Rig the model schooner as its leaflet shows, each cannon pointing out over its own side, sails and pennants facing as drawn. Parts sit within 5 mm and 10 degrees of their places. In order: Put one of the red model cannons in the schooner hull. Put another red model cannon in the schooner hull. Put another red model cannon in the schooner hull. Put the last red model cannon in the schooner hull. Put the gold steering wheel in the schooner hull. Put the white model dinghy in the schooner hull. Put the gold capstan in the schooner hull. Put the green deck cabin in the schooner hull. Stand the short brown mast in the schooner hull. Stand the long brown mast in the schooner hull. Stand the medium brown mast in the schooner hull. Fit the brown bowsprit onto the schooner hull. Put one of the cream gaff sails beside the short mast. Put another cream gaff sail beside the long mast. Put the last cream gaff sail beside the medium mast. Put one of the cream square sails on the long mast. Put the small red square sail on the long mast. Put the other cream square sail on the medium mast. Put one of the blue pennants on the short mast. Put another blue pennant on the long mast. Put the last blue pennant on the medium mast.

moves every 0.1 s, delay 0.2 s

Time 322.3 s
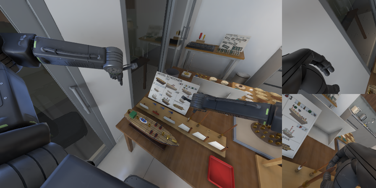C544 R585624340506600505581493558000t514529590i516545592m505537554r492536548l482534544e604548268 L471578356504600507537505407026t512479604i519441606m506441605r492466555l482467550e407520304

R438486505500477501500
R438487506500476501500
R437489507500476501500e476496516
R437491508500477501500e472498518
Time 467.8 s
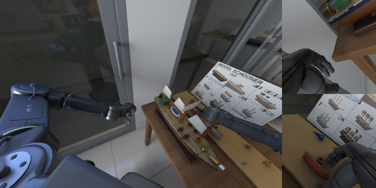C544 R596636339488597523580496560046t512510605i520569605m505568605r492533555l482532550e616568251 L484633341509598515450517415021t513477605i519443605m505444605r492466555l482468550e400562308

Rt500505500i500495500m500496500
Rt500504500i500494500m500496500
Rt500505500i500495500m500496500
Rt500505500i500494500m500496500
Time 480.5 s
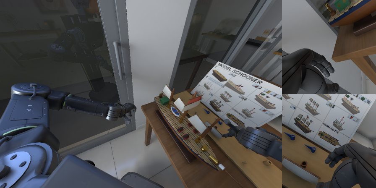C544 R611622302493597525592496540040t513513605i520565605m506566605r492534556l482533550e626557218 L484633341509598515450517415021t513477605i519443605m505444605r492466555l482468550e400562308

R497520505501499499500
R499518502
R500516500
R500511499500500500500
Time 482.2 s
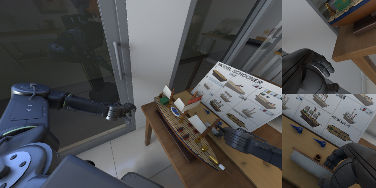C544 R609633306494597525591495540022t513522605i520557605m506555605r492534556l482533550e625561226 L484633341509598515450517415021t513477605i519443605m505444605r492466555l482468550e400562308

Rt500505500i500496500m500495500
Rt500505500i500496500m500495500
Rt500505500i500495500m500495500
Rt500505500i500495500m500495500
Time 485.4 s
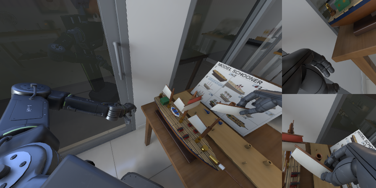C544 R584564297476597506517498598001t513532605i520546605m506545606r492534548l482534544e626544206 L484633341509598515450517415021t513477605i519443605m505444605r492466555l482468550e400562308

R484472494499475501500
R484478493499475501500
R485486494500476501500
R487494495500478500500
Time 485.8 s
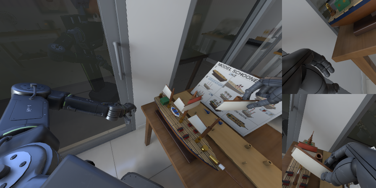C544 R579553294475597497488500599001t513532605i520546605m506545606r492534548l482534544e625539210 L484633341509598515450517415021t513477605i519443605m505444605r492466555l482468550e400562308

R490504497500483500500
R493509498500488501500
R496509499500493501500
hold
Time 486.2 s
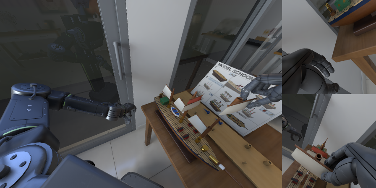C544 R575551293476597491464500593001t513532605i520546605m506545606r492534548l482534544e625538214 L484633341509598515450517415021t513477605i519443605m505444605r492466555l482468550e400562308

hold
hold
hold
R500506499500498499500
R500513500501495499500t502516494i498491496r500501499l500501499
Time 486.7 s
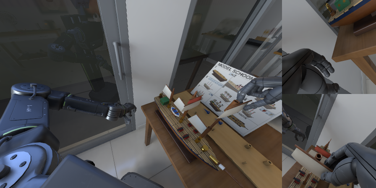C544 R574553293476597490460500592001t513532605i520546605m506545606r492534548l482534544e625539214 L484633341509598515450517415021t513477605i519443605m505444605r492466555l482468550e400562308

R500519500502494499500
R500520500502494499500
R500519500
R500518500i497492497r499501500
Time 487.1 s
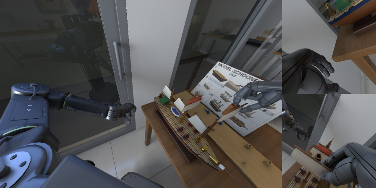C544 R574558293477597490455499590001t513532605i521546605m506545606r492535547l482535543e625541214 L484633341509598515450517415021t513477605i519443605m505444605r492466555l482468550e400562308

R500522499
R500528499
R500535499
R500539498
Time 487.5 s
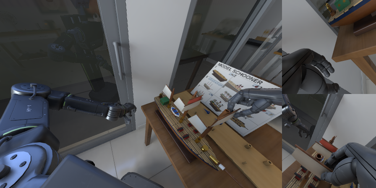C544 R574565293478597490453499588001t513532605i519546605m506545606r491536547l482535543e626543213 L484633341509598515450517415021t513477605i519443605m505444605r492466555l482468550e400562308

R500535498
R499526498e500505497
R499514499e500500498
R500506499
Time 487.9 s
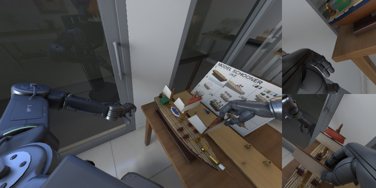C544 R574577293478597490453499588001t513532605i519546605m506545606r491536547l482535543e626547211 L484633341509598515450517415021t513477605i519443605m505444605r492466555l482468550e400562308

hold
hold
hold
Rt502512496i499494498m499494498
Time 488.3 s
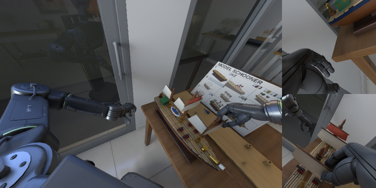C544 R575580293478597490453499588001t513532605i519546605m506545606r491536547l482535543e626547210 L484633341509598515450517415021t513477605i519443605m505444605r492466555l482468550e400562308

Rt501504499i500498499m500498499
Rt500499500i500501500m500501500
Rt500499500i500501500
Rt500499500i500502500m500502500
Rt500498500i500502500m500503500
Rt500495500i500505500m500507500r500499501l500500501
Rt500490499i500510500m500511499r500499504l501498502
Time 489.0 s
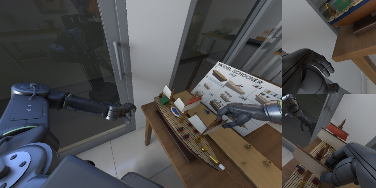C544 R575580293478597490453499588006t513530605i520548605m506547606r491536547l482535543e626547210 L484633341509598515450517415021t513477605i519443605m505444605r492466555l482468550e400562308

Rt500492499i500508500m499509499r500499503l500499504
Rm499505500r500499506l500499503
Rt500499500
Rl500500501
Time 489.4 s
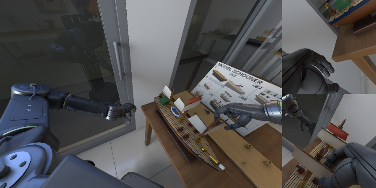C544 R575580293478597490453499588024t513521604i520557605m506558605r491534551l482533546e626547210 L484633341509598515450517415021t513477605i519443605m505444605r492466555l482468550e400562308

Rr500500502l501500501
Rl501500501
R499498499l500500501
R498490499l500500501
R498481499l500500501
R499472500l500500501
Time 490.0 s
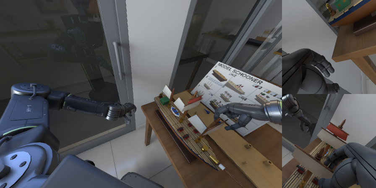C544 R575580293478597490453499588025t513521605i520558605m505558606r491534555l482533548e626547210 L484633341509598515450517415021t513477605i519443605m505444605r492466555l482468550e400562308

R500467502500501500500
R502470507500504499500l501500501
R505479512500507497500
R510492521501511496500
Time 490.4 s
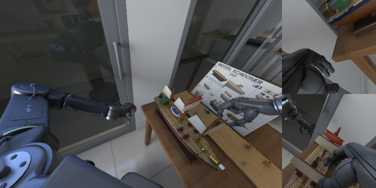C544 R574573293478597490454499589025t513521605i520558605m505558606r491534556l482533549e626545211 L484633341509598515450517415021t513477605i519443605m505444605r492466555l482468550e400562308

R515504528501515495500
R521516536501519494500
R526525542501521493500e498496523
R529531545501520492500e497497527
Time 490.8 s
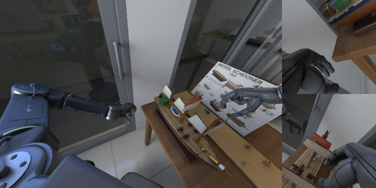C544 R578568300481598493464500593025t513521605i520558605m505558606r491534556l482533550e626542216 L485633341509598515450517415021t513477605i519443605m505444605r492466555l482468550e400562308

R531535546501519493500e496499529
R531539544501517493500
R531541542501516494500
R529544541501515494500
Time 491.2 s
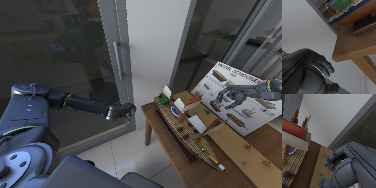C544 R587577315487599496486502599025t513521605i520558605m505558606r491534556l482533550e625542225 L484633341509598515450517415021t513477605i519443605m505444605r492466555l482468550e400562308

R528546539501514494500
R527548539502513495500
R527548538502512495500
R526549536502511495500e487515535
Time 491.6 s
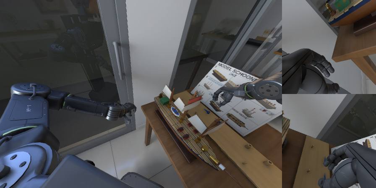C544 R598591330493600498504503600025t513521605i520558605m505558606r491534556l482533550e623544235 L484633341509598515450517415021t513477605i519443605m505444605r492466555l482468550e400562308

R523547533501510495500
R519539527501508496500
R515530521501507497500
R509518512
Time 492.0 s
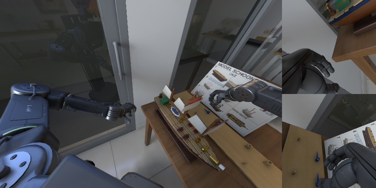C544 R607608343497600499518501598025t513521605i520558605m505558606r491534556l482533550e619549247 L484633341509598515450517415021t513477605i519443605m505444605r492466555l482468550e400562308

hold
R502502501
hold
hold
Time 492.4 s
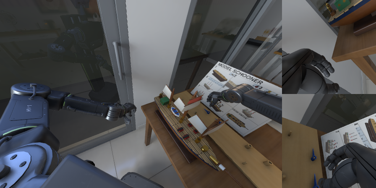C544 R611616348499600499524501597025t513521605i520558605m505558606r491534556l482533550e616553253 L484633341509598515450517415021t513477605i519443605m505444605r492466555l482468550e400562308

hold
Rt500499500i500502500m500499499
Rt499493501i499509502m499492495
Rt500482501i497520501m499482481
Rt500474500i496526499m500482469
Rt501476498i495521497m499490468
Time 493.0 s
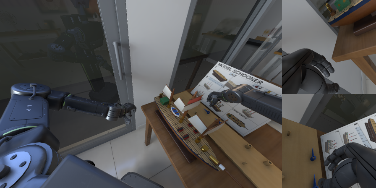C544 R611616348500600500524500597026t513520605i520559606m505557605r491534556l482533550e616553253 L484633341509598515450517415021t513477605i519443605m505444605r492466555l482468550e400562308

Rt500485497m501496478
Ri497504498m501498492
Rm501499495
hold
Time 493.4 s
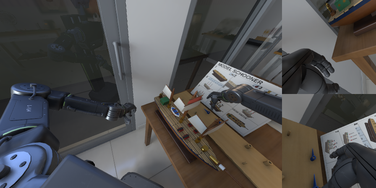C544 R611616348500600500524500597059t513491604i514588604m504538567r491534556l482533550e616553253 L484633341509598515450517415021t513477605i519443605m505444605r492466555l482468550e400562308

Rm500500498
Ri500503499
hold
hold
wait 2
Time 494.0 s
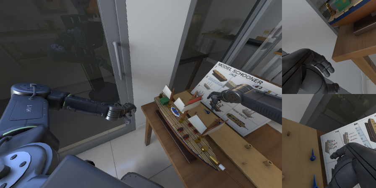C544 R611616348500600500524500597060t512489603i513587605m505537563r491534556l482533550e616553253 L484633341509598515450517415021t513477605i519443605m505444605r492466555l482468550e400562308

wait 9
R501505506t500504501i500498500
R504510515t500510500i500493501
R506517527t500514495i500488494
R508520535t500514488i500491490
R508523536t500511488i500493488
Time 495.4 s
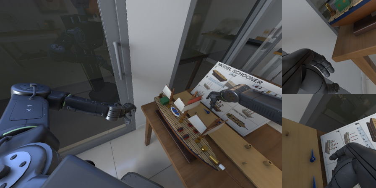C544 R612618352500600500524501597050t512496604i513581606m505537563r491534556l482533550e614555255 L484633341509598515450517415021t513477605i519443605m505444605r492466555l482468550e400562308

R508524532t501510492i500493490
R506524521t501510497i501490495
R503521511t501504500i500501500
R502514504t500503499i501496499m500500499r500500499
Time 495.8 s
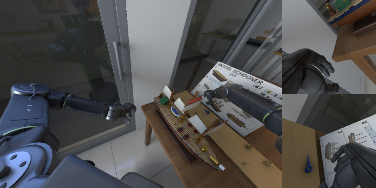C544 R615626363499600499523501597028t513512591i513568593m505537563r491534556l482533550e604562267 L484633341509598515450517415021t513477605i519443605m505444605r492466555l482468550e400562308

Rt500500499m500500499r501500500
Rt500502499i501494498m499500500
Ri500497500m500500501
Rt500499500i500499500r499500500
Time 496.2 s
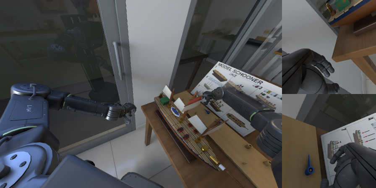C544 R615631366499600500524501597021t513516590i514563591m505537562r492534555l482533550e598567271 L484633341509598515450517415021t513477605i519443605m505444605r492466555l482468550e400562308

Rt500503499i500496499m500500499r499500498l500500499
R497502499t500499500i500499500m500500499r499500500l500500501
R492508500501500500500t500503499i500496499r500500499l500500499
R487514500t501500501i500502501m500500501r500500501l500500501
R485519500501501501500
R487520499t500499501
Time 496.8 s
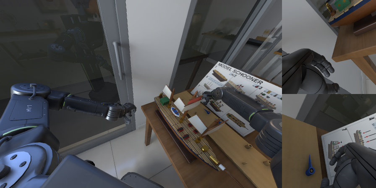C544 R614632366500600500524500597018t513518590i514559591m505537562r491534555l482533550e598568272 L484633341509598515450517415021t513477605i519443605m505444605r492466555l482468550e400562308

R492519499
R496514498
hold
R499502498
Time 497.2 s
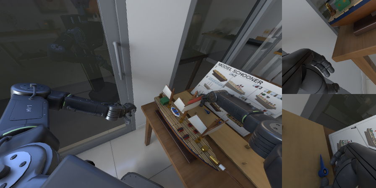C544 R610639366499600501524500597018t514518591i514561592m505537563r491534556l482533550e596571273 L484633341509598515450517415021t513477605i519443605m505444605r492466555l482468550e400562308

hold
hold
hold
hold
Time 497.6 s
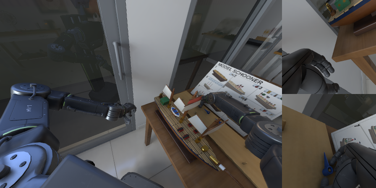C544 R610641366499600501525499597019t514518591i514561592m505537563r491534556l482533550e595573273 L484633341509598515450517415021t513477605i519443605m505444605r492466555l482468550e400562308

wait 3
Rt500505500i500495500
R499499499
Ri501495500
Rt501502500i501495500
R499499498i501495500
Rt500502500i500495500
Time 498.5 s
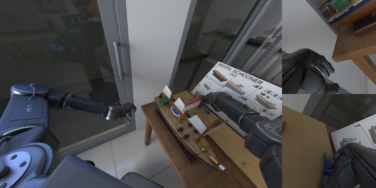C544 R610641366499600501525499597011t514523591i515556592m505537563r491534556l482533550e595573273 L484633341509598515450517415021t513477605i519443605m505444605r492466555l482468550e400562308

Rt500503500i500495500
Rt500503500i500495500
Rt500504500i501494500
Rt500500499i500498499
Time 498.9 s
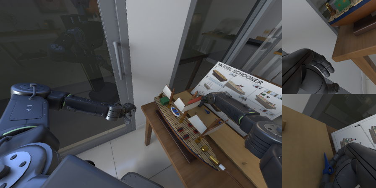C544 R610641366499600501525499597006t514525591i515550592m505537563r491534556l482533550e595573273 L484633341509598515450517415021t513477605i519443605m505444605r492466555l482468550e400562308

Rt500503498i501496497m500500498r500500498l500500498
Rt501503497m500500497
Rt501505498i501495498r500500497l501500498
Rm500500497l501500498
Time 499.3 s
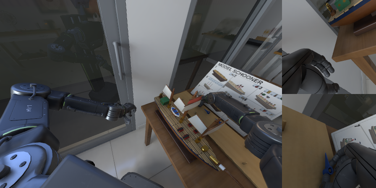C544 R610641366499600501525499597005t514525591i515548592m505537562r491534555l482533550e595573273 L484633341509598515450517415021t513477605i519443605m505444605r492466555l482468550e400562308

Rr500500498
Rm500500497r500500498l500500498
Rr500500498l500500498
hold
Rm500500498r500501498l500501498
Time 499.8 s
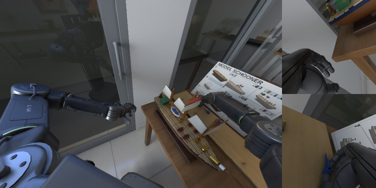C544 R610641366499600501525499597004t515526590i516548592m505537557r492533551l482533546e595573273 L484633341509598515450517415021t513477605i519443605m505444605r492466555l482468550e400562308

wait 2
R500489498
R499480498m500501499r500501499e508486498
R496473497e512479496
R492469495
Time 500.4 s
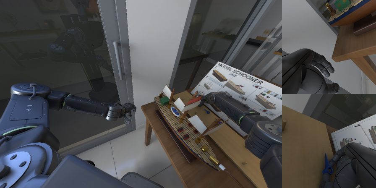C544 R610641366499600501525499597004t515526590i516548592m505537555r492534549l482534544e595572273 L484633341509598515450517415021t513477605i519443605m505444605r492466555l482468550e400562308

R483462493
R474454491
R466449489
R462447486
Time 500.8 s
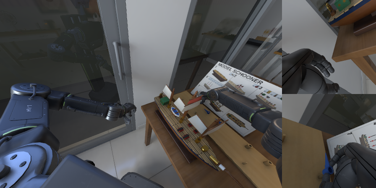C544 R608632366499600501525499597005t515526590i516548592m505538554r492535548l482534544e600564270 L484633341509598515450517415021t513477605i519443605m505444605r492466555l482468550e400562308

R459447485e508465492
R457448485499499500500e504466493
R455450484e500469497
R453451484e497470498
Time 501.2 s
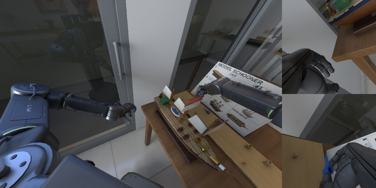C544 R595613362499600502525499597004t515526590i516548592m505538554r492535548l482534544e606552266 L484633341509598515450517415021t513477605i519443605m505444605r492466555l482468550e400562308

R451452484
R449454484
R447457483
R447461482
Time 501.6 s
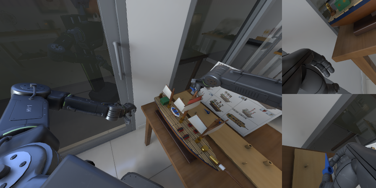C544 R580596357500600501524499597004t515526590i516548592m505538554r492535548l482534544e606541265 L484633341509598515450517415021t513477605i519443605m505444605r492466555l482468550e400562308

R446464480e482474508
R446468479499500500500
R450474480
R456483482e480480508
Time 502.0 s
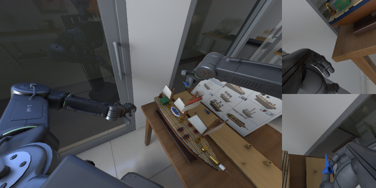C544 R564584352500600501524499597004t515526590i516548592m505538554r492535548l482534544e602533267 L484633341509598515450517415021t513477605i519443605m505444605r492466555l482468550e400562308

R468494486e484484506
R480502490e488488504
R491505494
hold
